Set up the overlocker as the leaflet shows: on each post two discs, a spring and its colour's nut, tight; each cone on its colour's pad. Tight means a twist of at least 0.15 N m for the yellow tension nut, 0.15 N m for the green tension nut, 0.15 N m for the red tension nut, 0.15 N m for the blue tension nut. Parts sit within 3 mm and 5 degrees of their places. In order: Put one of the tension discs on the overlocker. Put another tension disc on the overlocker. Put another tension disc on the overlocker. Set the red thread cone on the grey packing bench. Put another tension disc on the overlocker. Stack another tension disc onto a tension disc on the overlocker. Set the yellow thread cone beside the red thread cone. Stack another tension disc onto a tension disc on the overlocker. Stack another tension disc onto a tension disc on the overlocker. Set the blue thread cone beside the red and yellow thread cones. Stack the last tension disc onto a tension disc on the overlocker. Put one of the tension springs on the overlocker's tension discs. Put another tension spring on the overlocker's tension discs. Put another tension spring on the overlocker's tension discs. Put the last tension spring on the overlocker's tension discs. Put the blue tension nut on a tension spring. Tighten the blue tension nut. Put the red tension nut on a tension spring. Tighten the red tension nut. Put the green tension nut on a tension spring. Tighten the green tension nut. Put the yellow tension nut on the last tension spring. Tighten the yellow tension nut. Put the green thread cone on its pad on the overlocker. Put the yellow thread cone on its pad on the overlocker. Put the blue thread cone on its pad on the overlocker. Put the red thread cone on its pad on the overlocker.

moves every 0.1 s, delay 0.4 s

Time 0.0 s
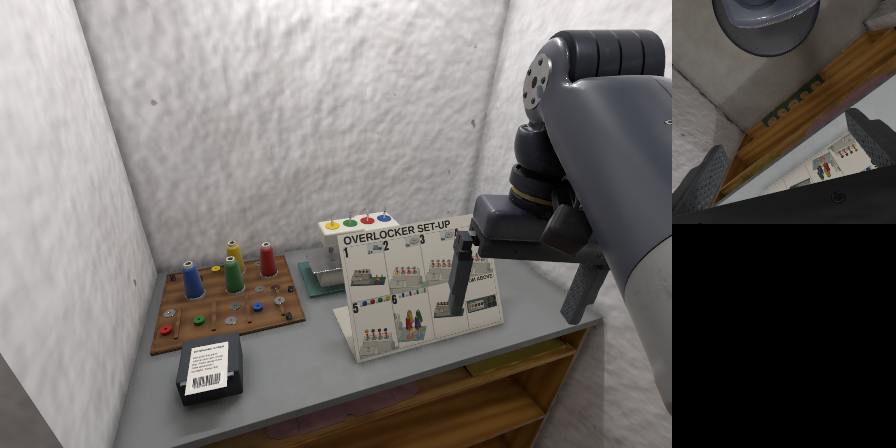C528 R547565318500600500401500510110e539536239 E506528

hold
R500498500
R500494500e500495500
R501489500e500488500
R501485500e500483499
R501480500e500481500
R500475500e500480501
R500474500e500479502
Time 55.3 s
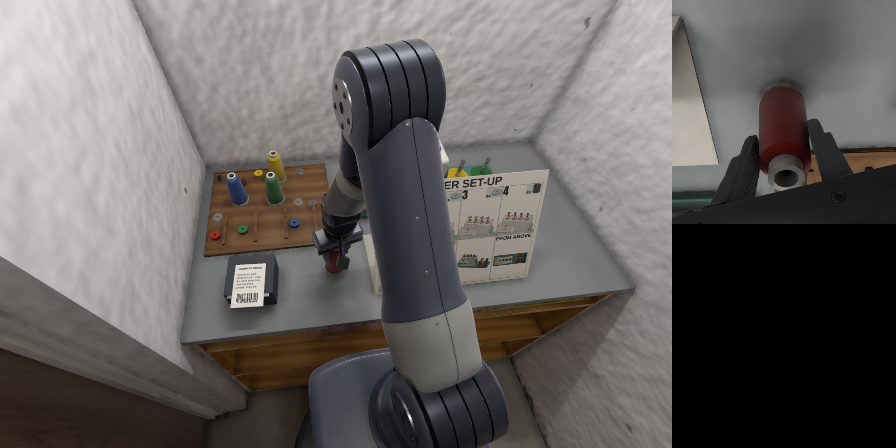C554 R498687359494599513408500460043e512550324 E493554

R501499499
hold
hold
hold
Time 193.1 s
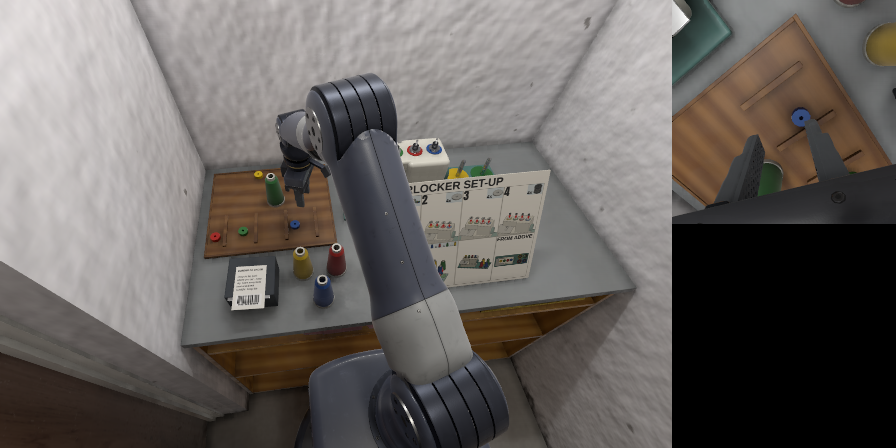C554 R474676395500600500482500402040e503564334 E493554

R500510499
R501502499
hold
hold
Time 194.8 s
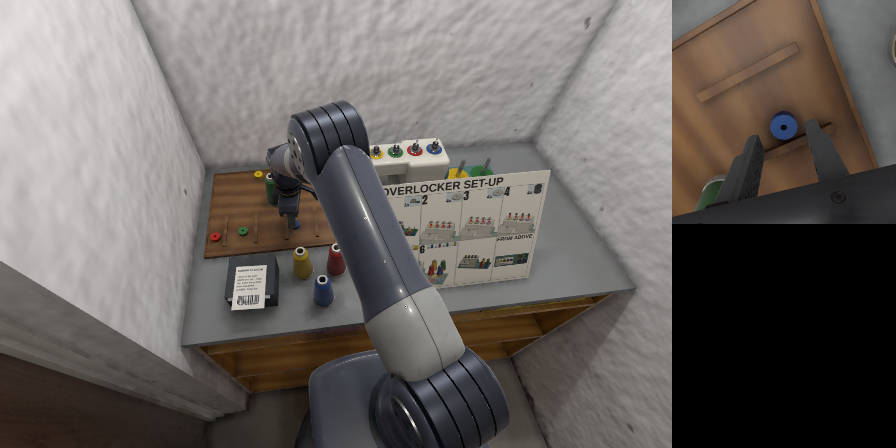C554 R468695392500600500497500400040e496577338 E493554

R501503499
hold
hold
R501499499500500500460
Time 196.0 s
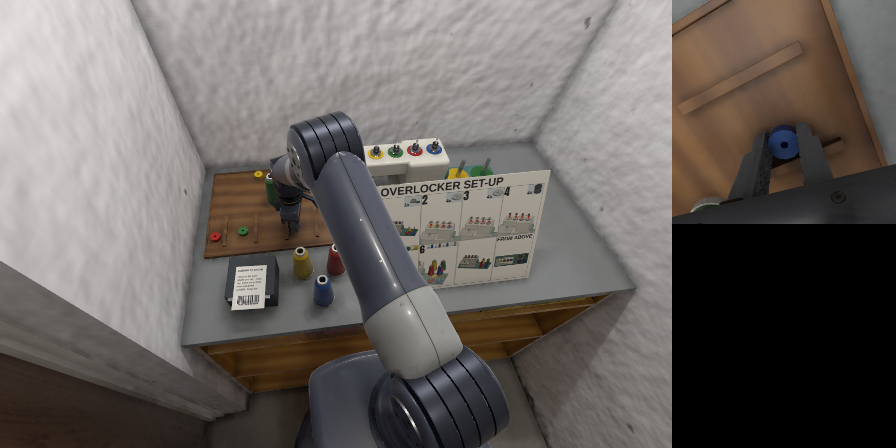C554 R468702392500600500497500400025e495582340 E493554

R502482499
R504470501500499501500
R508461504500497501500
R517456506500494500500
R524455508500491499500
R529456510500489500500
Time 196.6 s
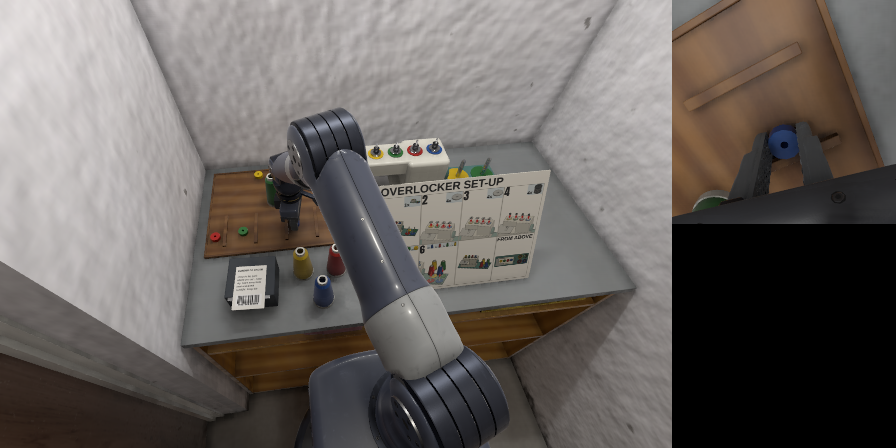C554 R468699392500600500497500400025e495580339 E493554

R532459511500488500500
R535464512500488500500
R537468512500488500500
R540471513500488500500
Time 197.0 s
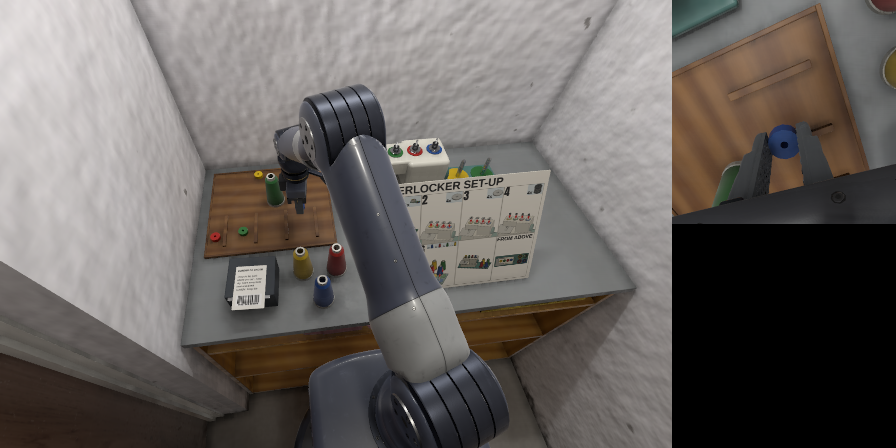C554 R474681395500600500505500400025e502568335 E493554

R542472515500488499500
R542474515500488499500
R542475515500488500500
R542477514500488500500
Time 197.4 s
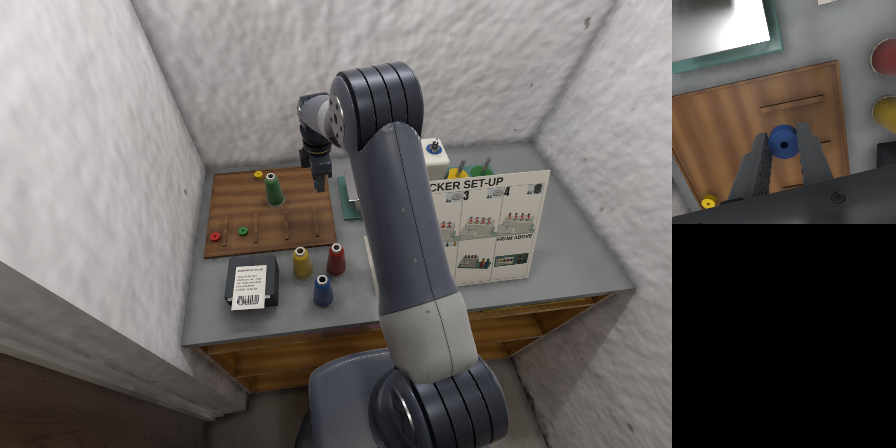C554 R489665401499600500524500403025e512560333 E493554

R543477514500488500500
R544479514500488500500
R546481514500488500500
R546483515500488499500
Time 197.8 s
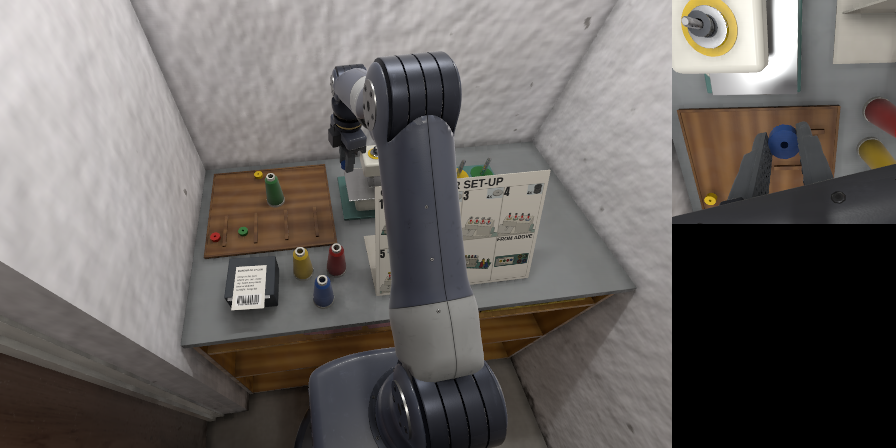C554 R507653408500600500541500409025e521557333 E493554

R546485516500488499500
R547487516500489500500
R548489515501489500500
R550492516501488500500
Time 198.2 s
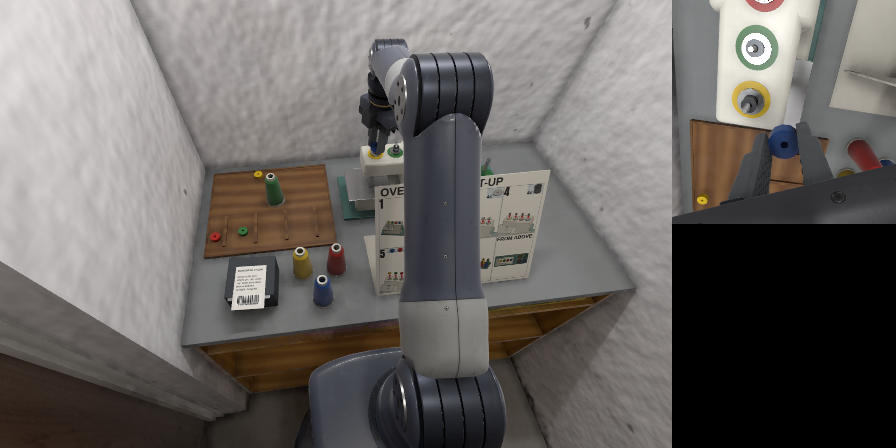C554 R526644415499600500558500418025e530558335 E493554

R547498516500489500500
R541509514500491500500
R533518510500494500500
R520519505500497499500
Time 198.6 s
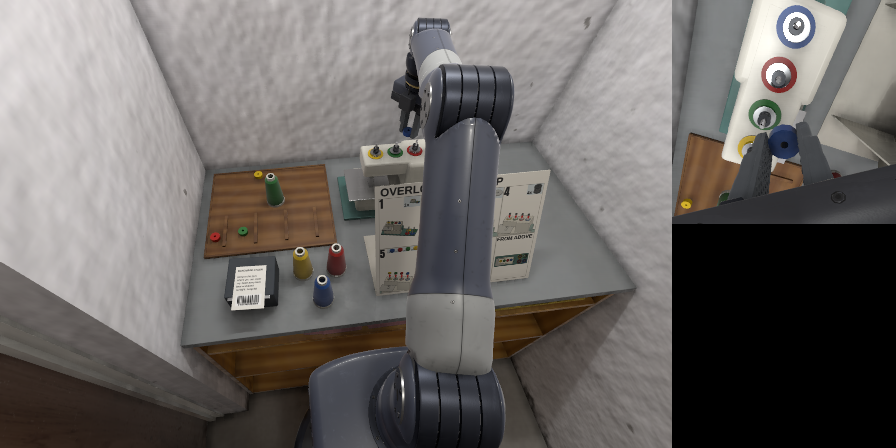C554 R547638422500600500571500430025e540564339 E493554

R508516502
R502509500
R501502499501500500500
hold
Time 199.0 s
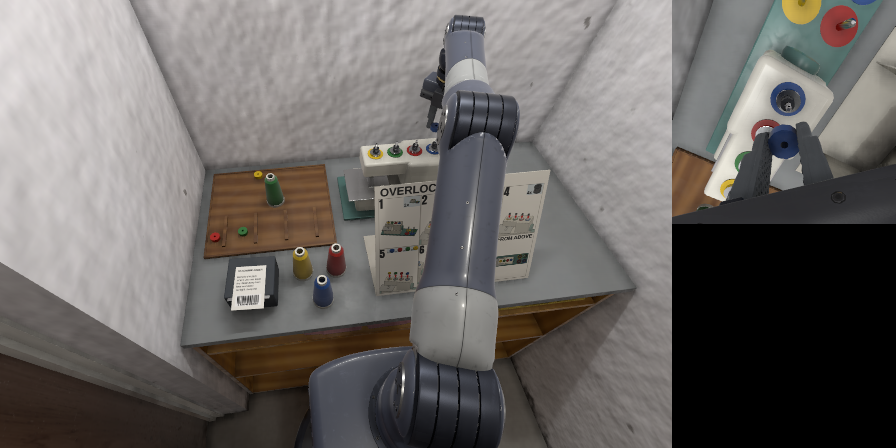C554 R565642429499600499580500440025e549578346 E493554

hold
hold
hold
R499500499
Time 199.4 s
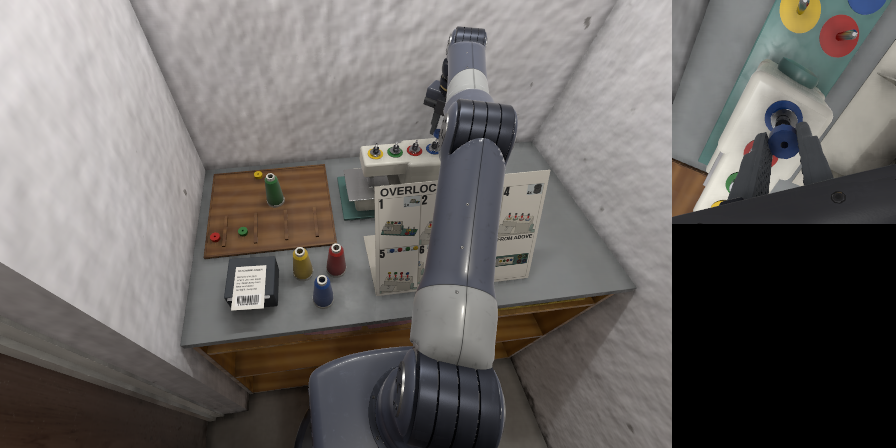C554 R567647429500600499581500441025e550581347 E493554

R498500499
hold
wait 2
R500500498
R500501498
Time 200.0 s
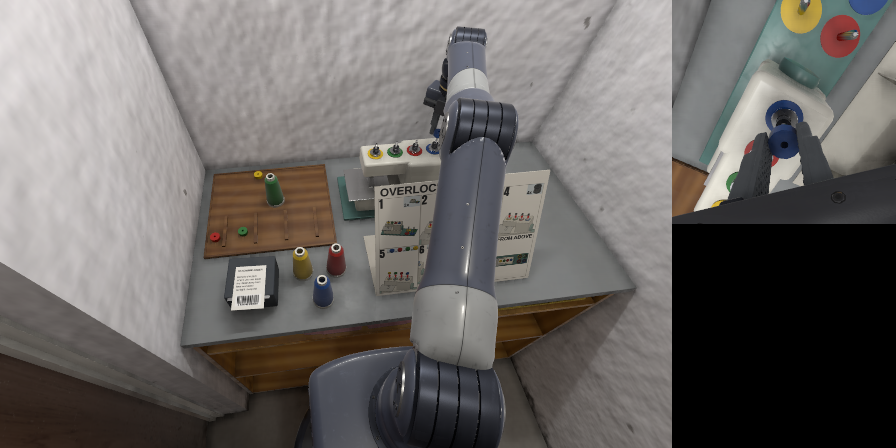C554 R567647430500600500581500441025e550580347 E493554

R500503499
R500503499
R500502499
R500501499
hold
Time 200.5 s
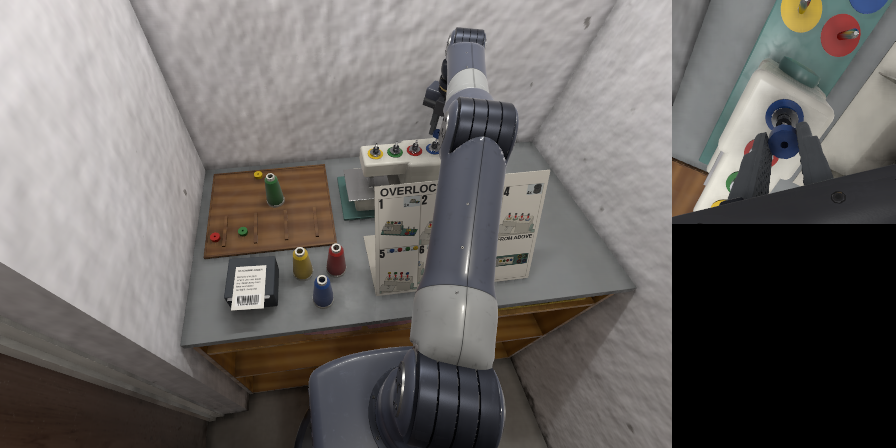C554 R567647429500600500581500441025e550580347 E493554

hold
hold
hold
R500500499
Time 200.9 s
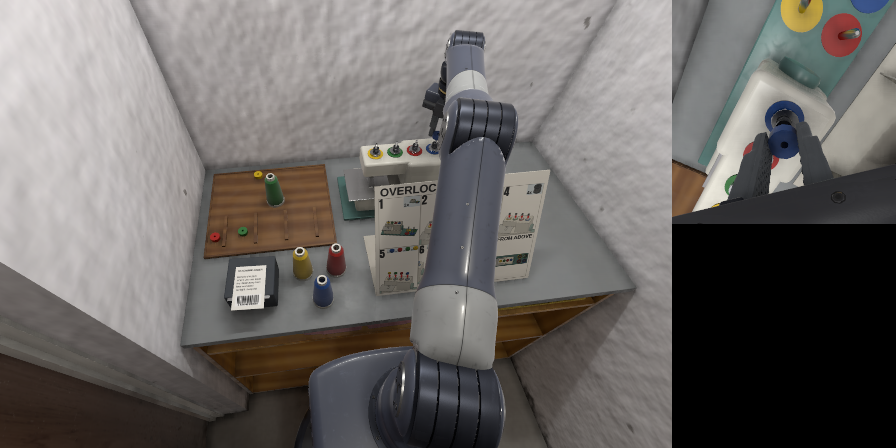C554 R567648429500600500581500441025e550580347 E493554

hold
R499500499
hold
R499500498
hold
R499501498
R499503499
R499505499
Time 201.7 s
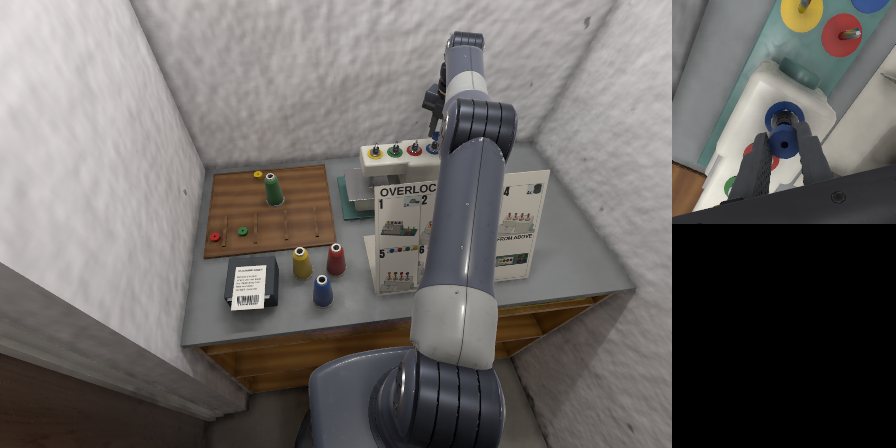C554 R567649429500600500581500441025e550580347 E493554

R499505499
R500504499
R500504499
R499503499
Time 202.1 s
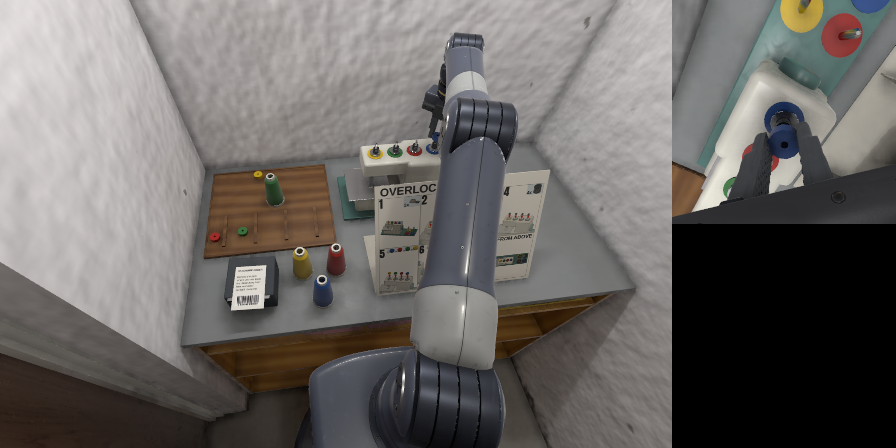C554 R567650429500600500581500441025e550580347 E493554

hold
hold
R499503499500522500500
R499503499500544501500
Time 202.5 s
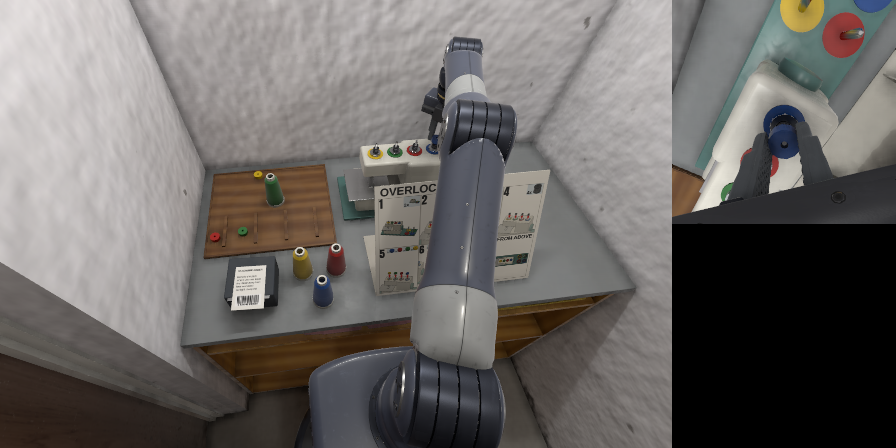C554 R567652430500600500581500441025e550581347 E493554

R499503499500551501500
R498503499500552500500
R498503500500553500500
R498503500500553501500
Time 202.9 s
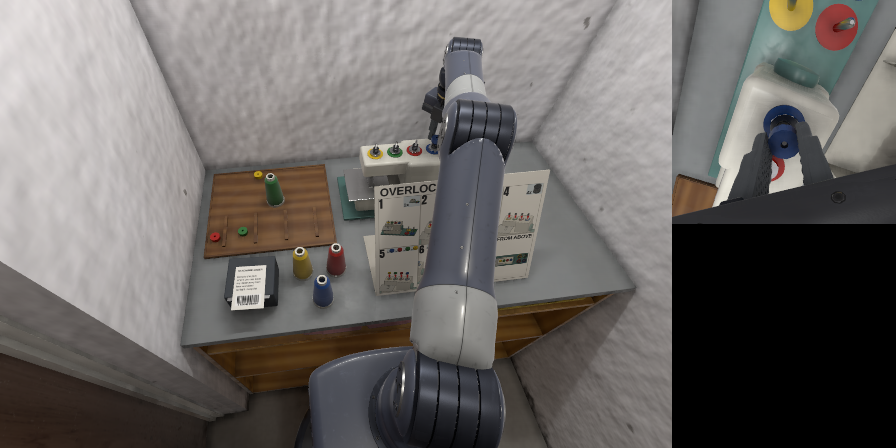C554 R567652430500600500558500419025e550581347 E493554

R499503500500553501500
R499503500500553500500
R499503501501553500500
R499503501501553500500
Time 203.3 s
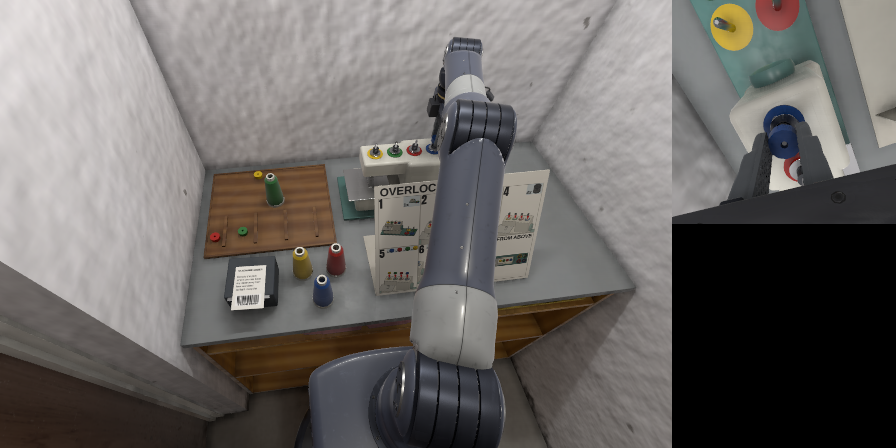C554 R567652430500600500493500400025e550581348 E493554

R499503501501553500500
R499503501501552500500
R499503501501553500500
R499503501501553500500
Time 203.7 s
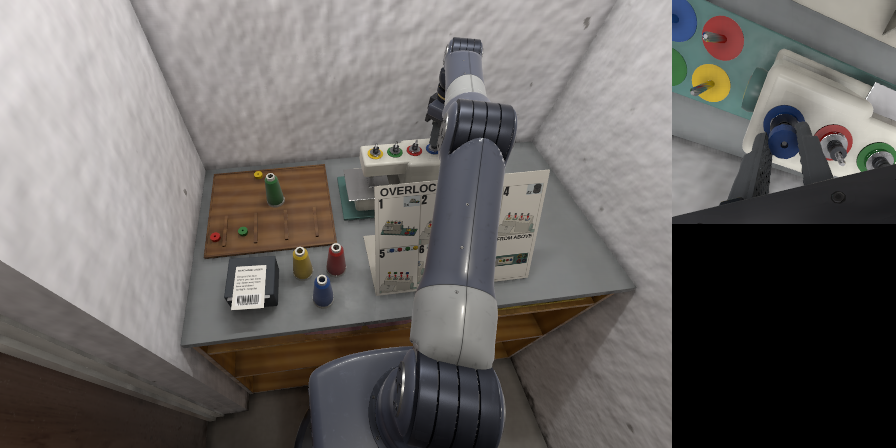C554 R567652429500600500418500443025e550581348 E493554

R499503501501553500500
R500503501501552500500
R500503501500552500500
R500503501500553500500
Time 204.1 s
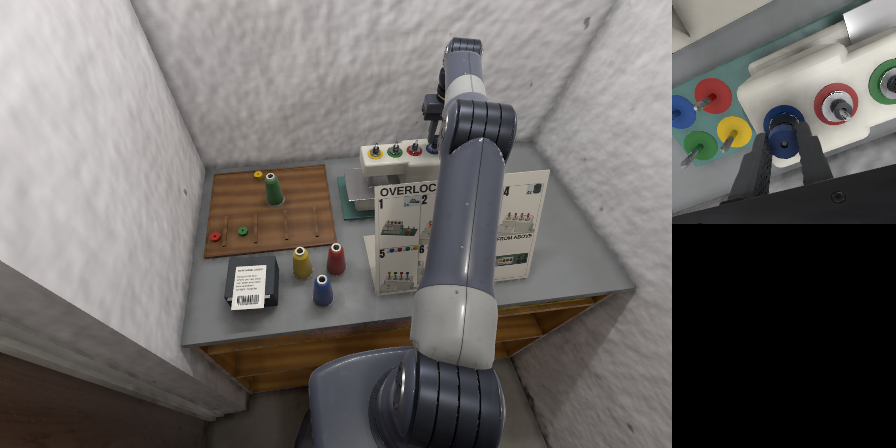C554 R567652429500600500400500510025e550581347 E493554

R500503501500553499500
R500503501500553499500
R501503501500553499500
R501503500500553499500
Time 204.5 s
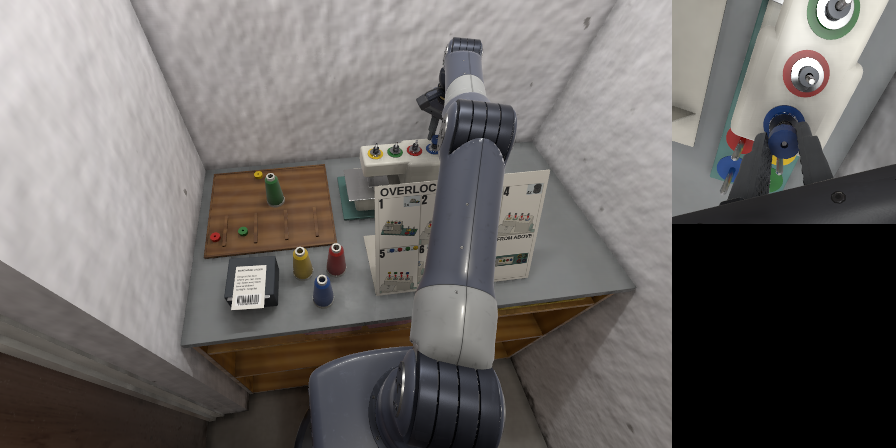C554 R567652429500600500436500577025e550581348 E493554

R501503500500553499500
R501503500500553500500
R501503499500552500500
R500503499500553500500
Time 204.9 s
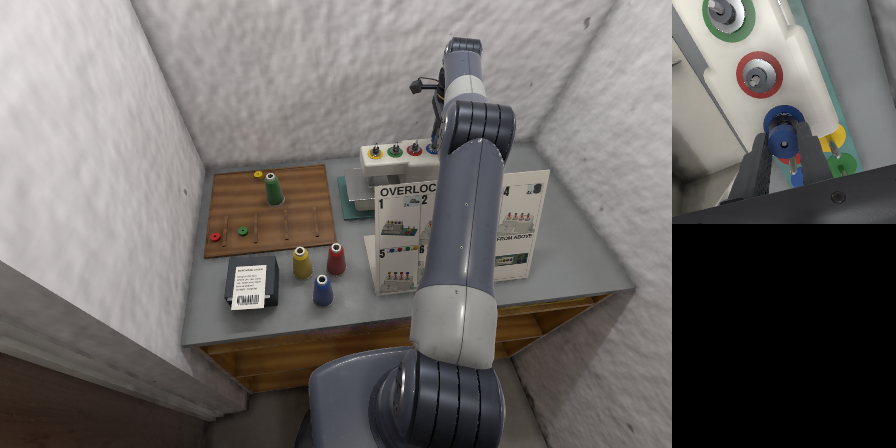C554 R567652430500600500511500599025e550581348 E493554

R500503499500553500500
R500503499500549500500
R500503499500530500500
R500503499500511500500
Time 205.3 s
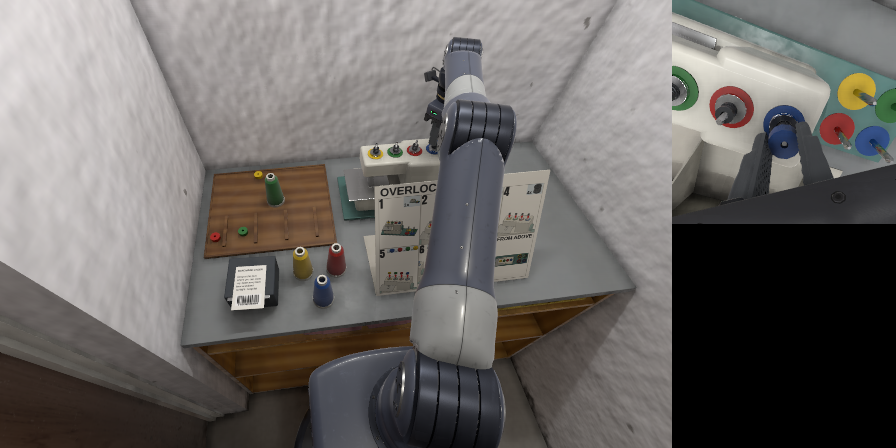C554 R567652430500600500578500562025e550581348 E493554

hold
hold
R500499499
hold
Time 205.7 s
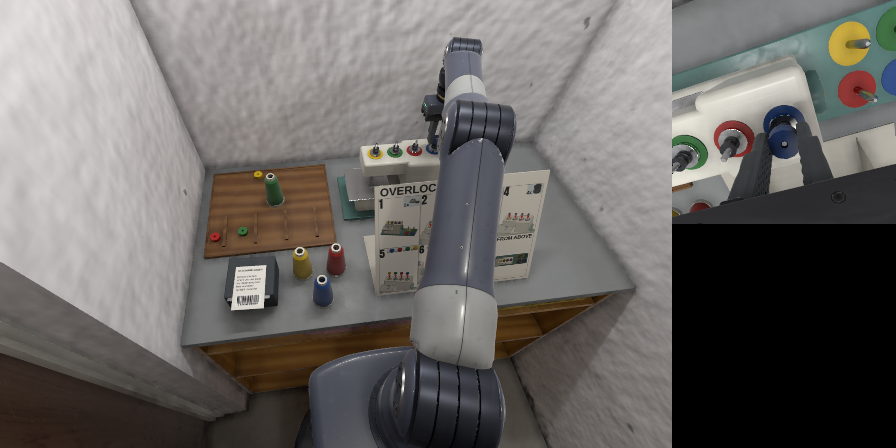C554 R567652430500600500599500510025e550581348 E493554

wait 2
R500501499500493500515
R500503499500484500512
R500502499500470500500
R500500499500456500500
R500499498500450500500
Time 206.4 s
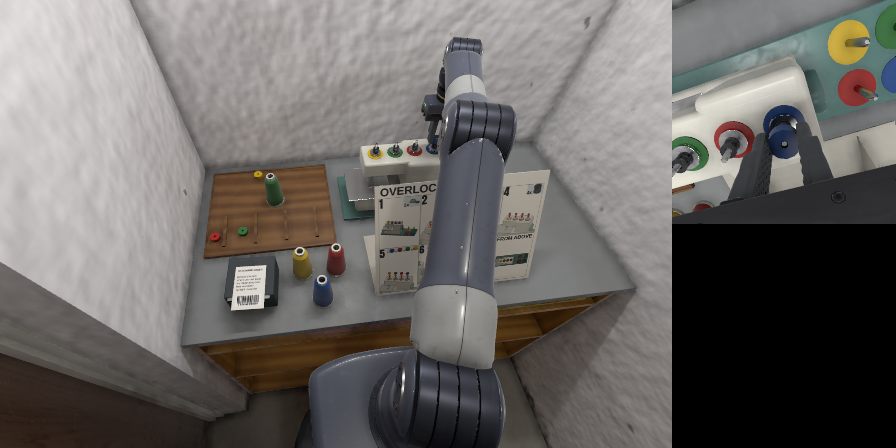C554 R567652430500600500599500511026e550581347 E493554

R500499498500449500500
R500498499500449500500
R500498500500450500500
R500499499500449500500
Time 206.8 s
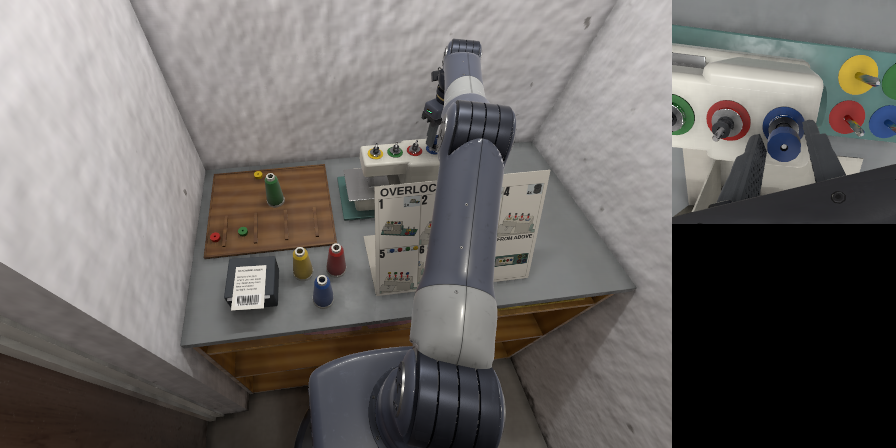C554 R567653429500600500580500560037e550582347 E493554

R500499499500449500500
R500499499500449500500
R500499498500450500500
R500499498500449500500
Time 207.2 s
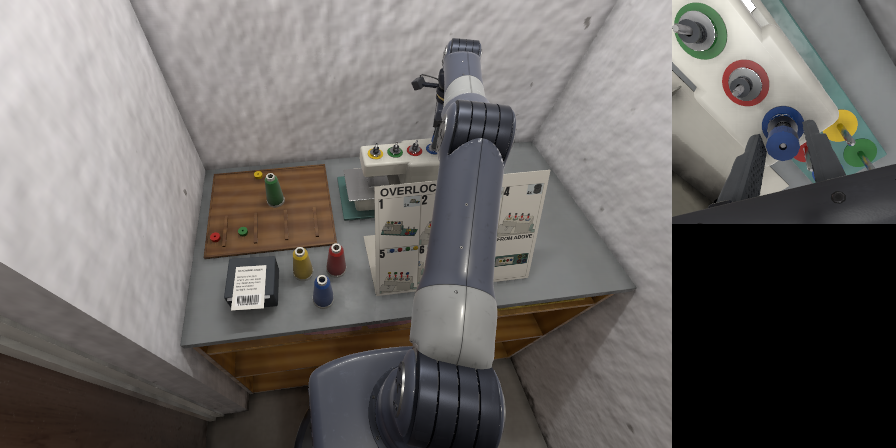C554 R567653429500600500506500600037e550581347 E493554

R500498499500449500500
R500499499500449500500
R500499499500449500500
R500499499500449500500
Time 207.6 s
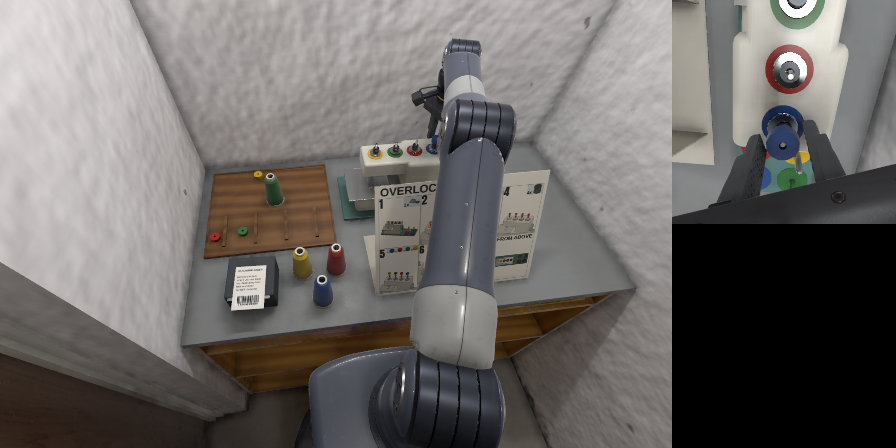C554 R567652429500600500442500581037e550581347 E493554

R500499499500450500500
R500499498500449500500
R499499498500449500500
R499499498500449500500
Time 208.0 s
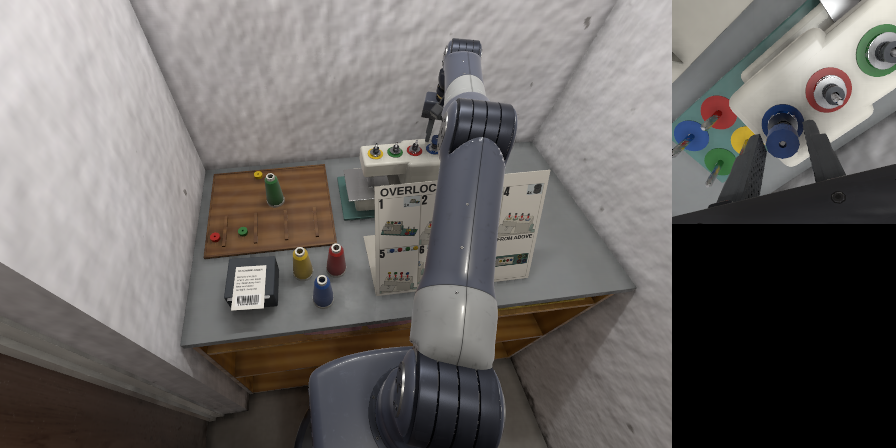C554 R567652429500600500401500517037e550580347 E493554

R499499499500449500500
R500498499500449500500
R501499499500449500500
R501499499500449500500
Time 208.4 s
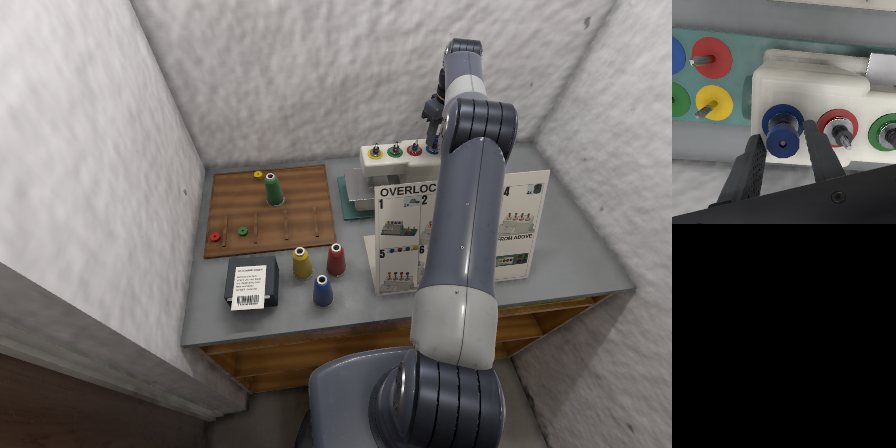C554 R567652429500600500418500443037e550580347 E493554

R500499498500449500500
R500499498500449500500
R500499499501449500500
R500499500501449500500
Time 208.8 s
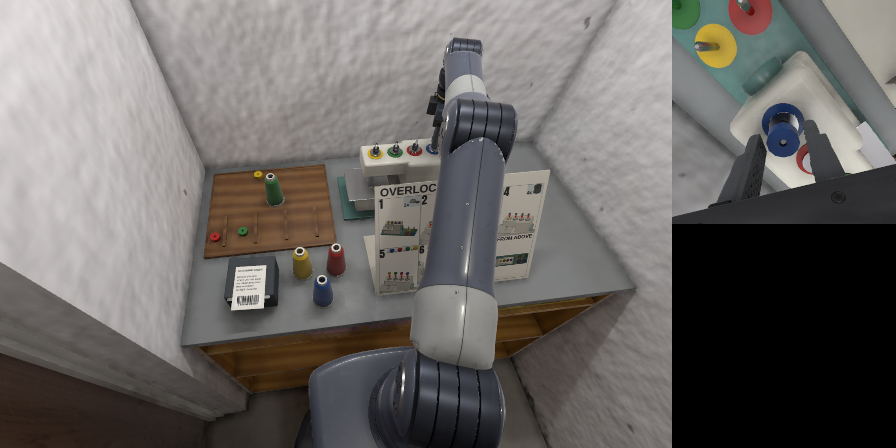C554 R567652429499600500481500402037e550580347 E493554

R500498499500453500477
R500499499500472500500
R500499499500497500500
R500499499500523500500
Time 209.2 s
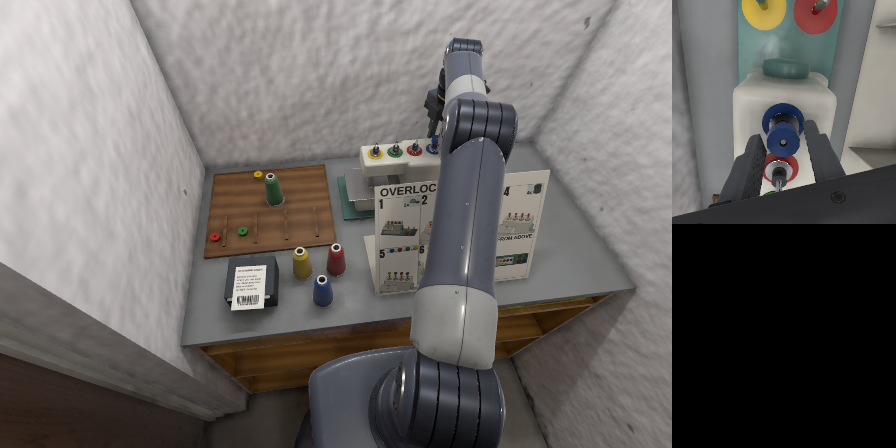C554 R567652429500600500556500417037e550580347 E493554

R500499499500543500500
R500499499500551500500
R500499499500552500500
R500499499500551500500
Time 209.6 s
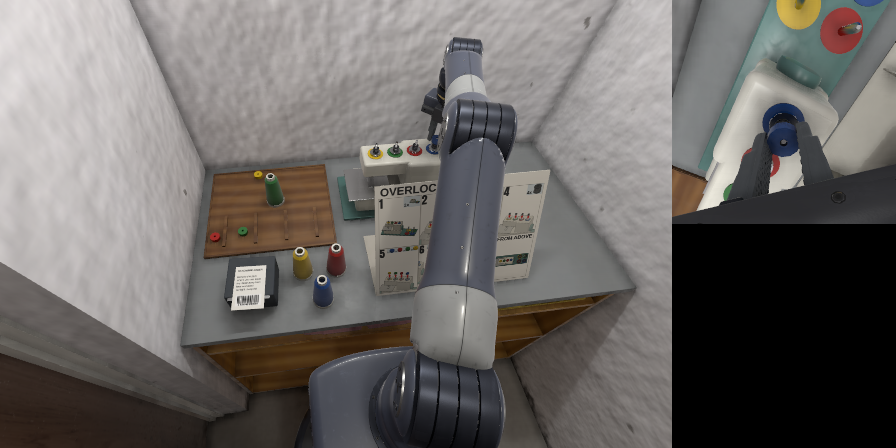C554 R567652429500600500570500429025e550581347 E493554

R500499499500552500500
R500500499500552500500
R500500499500551500500
R500499499500551500500
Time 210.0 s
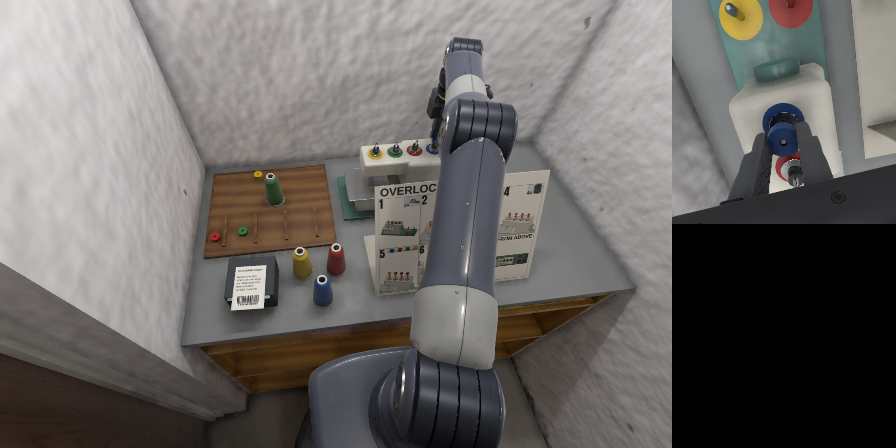C554 R567652429499600500509500400025e550581347 E493554

R500499499500551500500
R499499498500553500500
R499499498500552500500
R499499498500552500500
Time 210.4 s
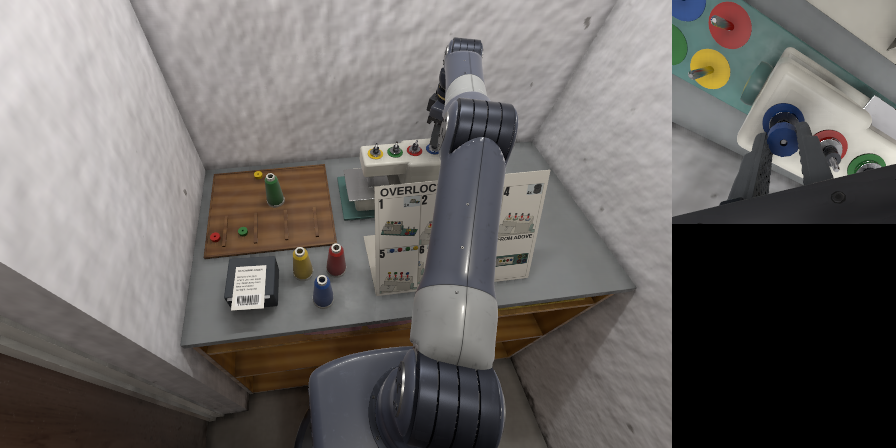C554 R567652429500600500436500423025e550580347 E493554

R499499498500552500500
R499499497500552500500
R499499498500552500500
R499499497500552500500
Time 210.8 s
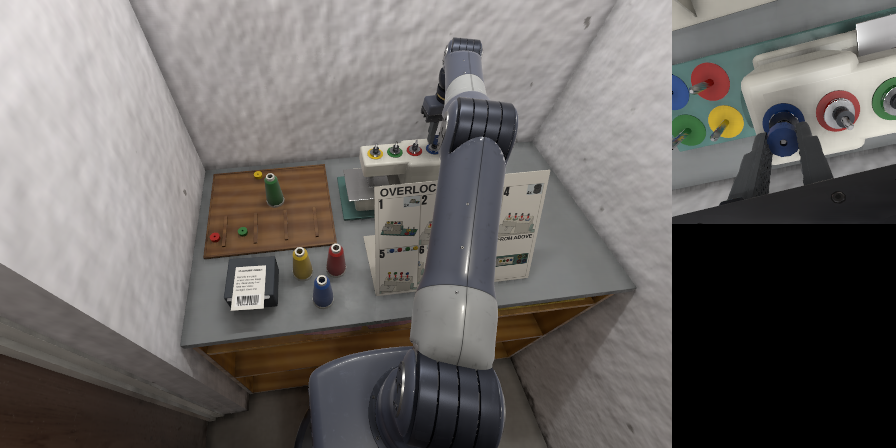C554 R567652429500600501400500491025e550580347 E493554

R499499498500551500500
R499499498500551500500
R499499498500552500500
R498499498500552501500
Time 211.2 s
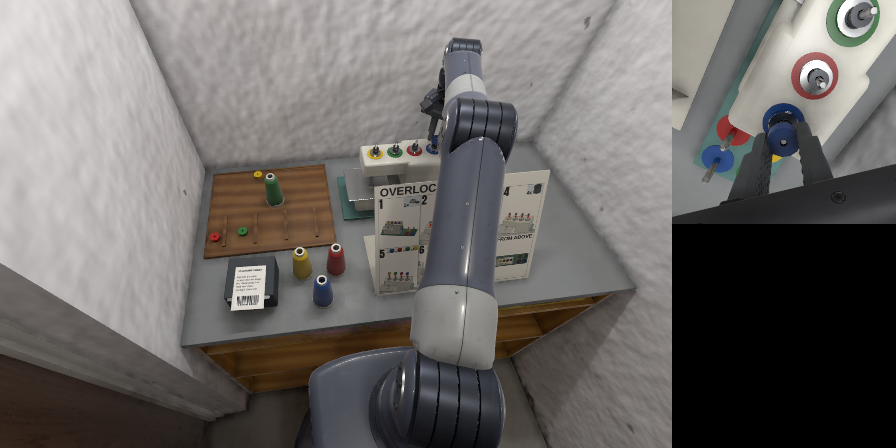C554 R567652429500600500424500565025e550580347 E493554

R498500498500552501500
R498500498500551500500
R498500499500552500500
R498500499500553500500
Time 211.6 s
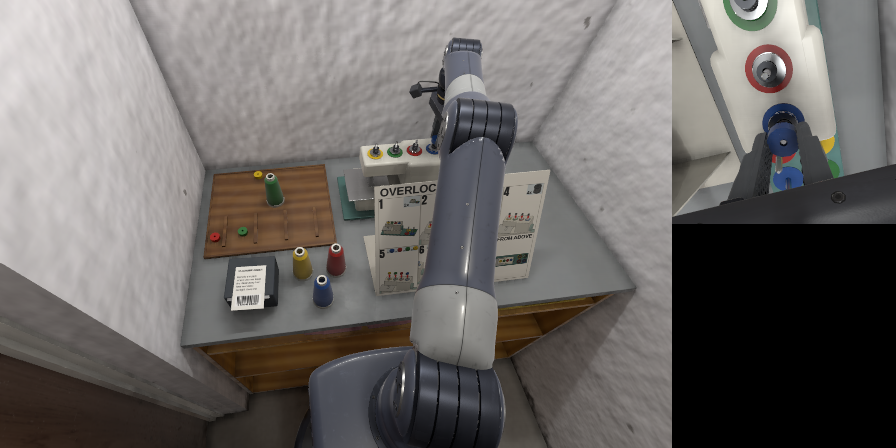C554 R567652429501600500493500600025e550580347 E493554

R498500499500552500500
R498500499500551500500
R498500499500548500500
R498500499500531500500
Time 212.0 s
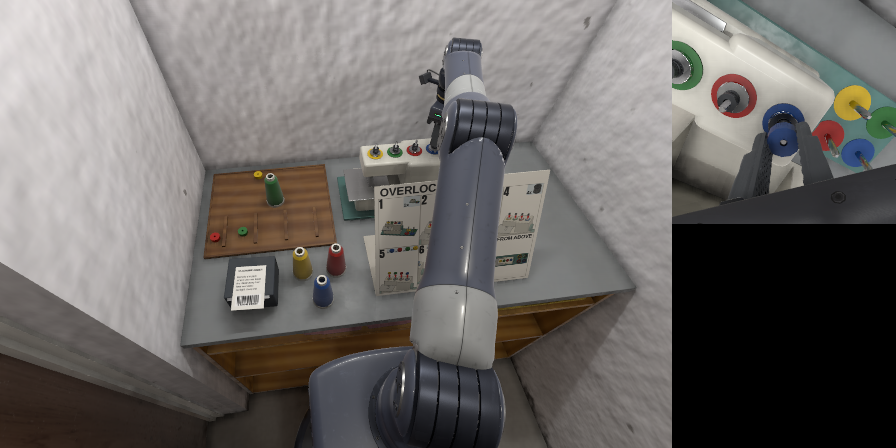C554 R567652429501600500566500575025e550581347 E493554

hold
hold
hold
R500499499500500500500
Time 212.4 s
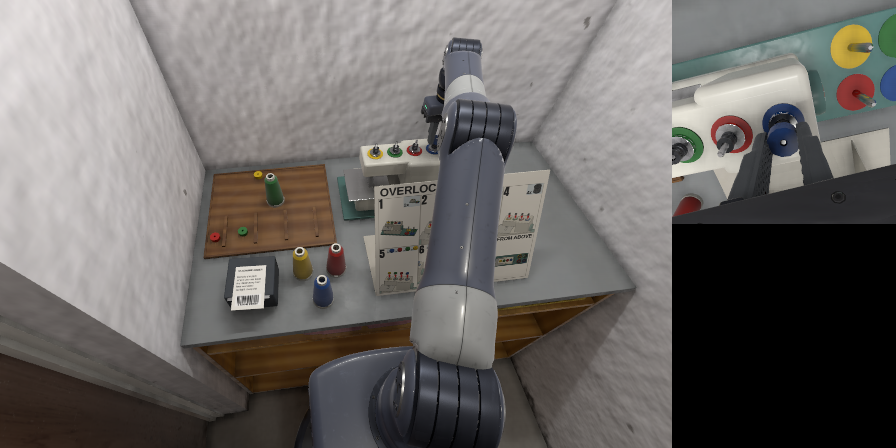C554 R567652429500600499599500513025e550581347 E493554

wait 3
R499500499500493500514
R499500499501483500512
R499500499501469500500
R500499499500456500500
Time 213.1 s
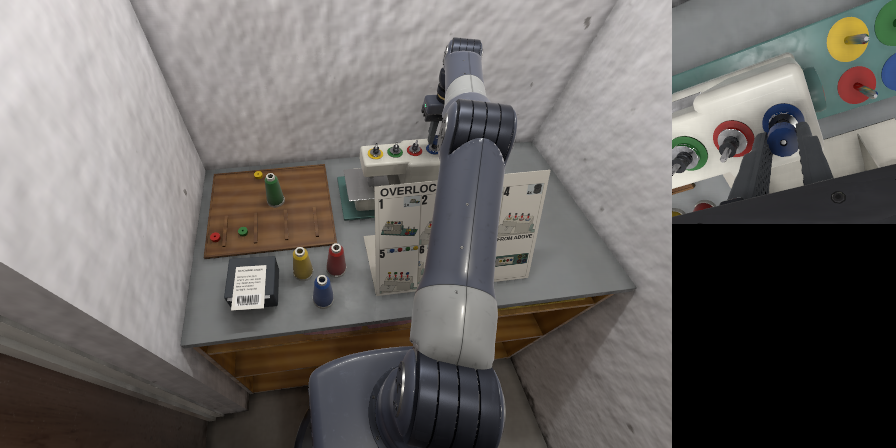C554 R567652429500600499600500509025e550581347 E493554

R500499499499450500500
R500499499500449500500
R500499499500450500500
R500499499500449500500
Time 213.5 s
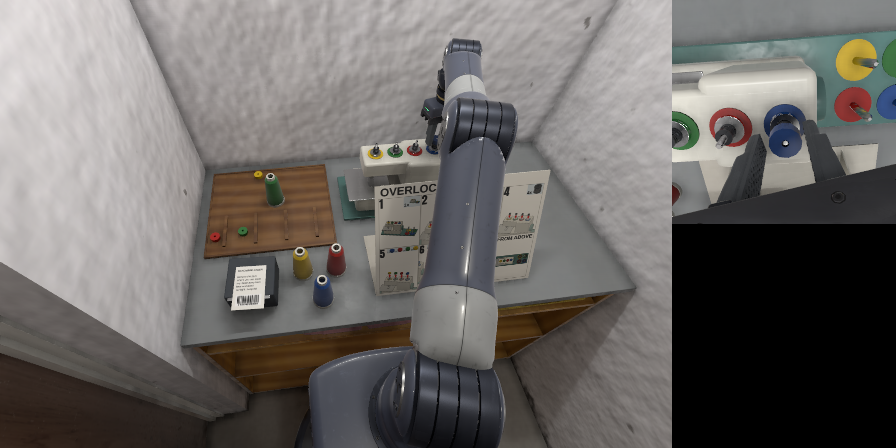C554 R567652429500600500591500542037e550580347 E493554

R500500499500448500500
R500499499500450500500
R500499499500450500500
R500499499500449500500
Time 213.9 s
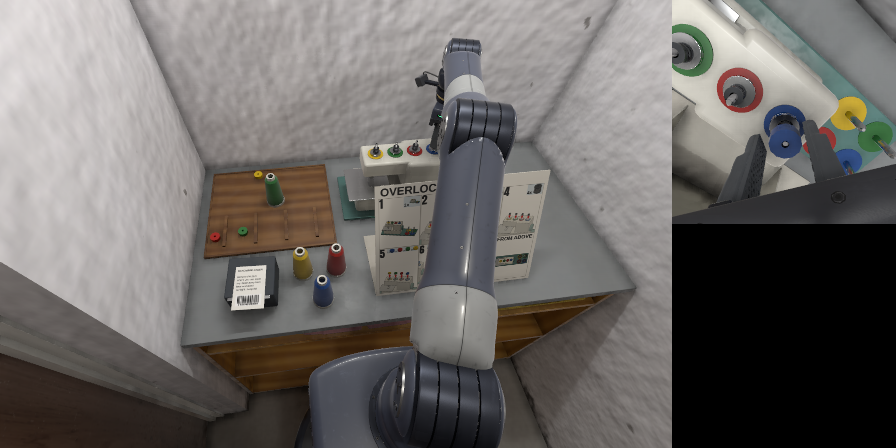C554 R567652429501600500525500597037e550581347 E493554

R500499499500449500500
R500499499500449500500
R500499499500448500500
R500499499500449500500
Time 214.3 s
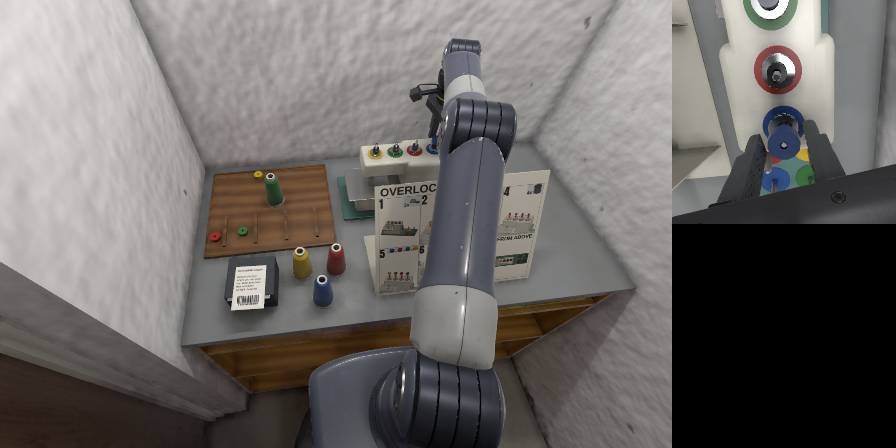C554 R567652429501600500459500591037e550580347 E493554

R500499499500449500500
R500499499500450500500
R500499499500450500500
R500499498500450500500
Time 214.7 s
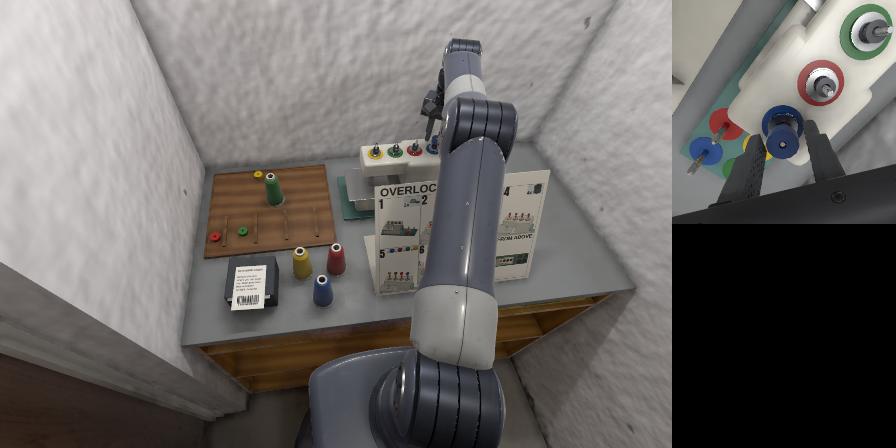C554 R567652429500600501407500536037e550580347 E493554

R500500498500448500500
R500499499500448500500
R500499499500450500500
R500499499500450500500
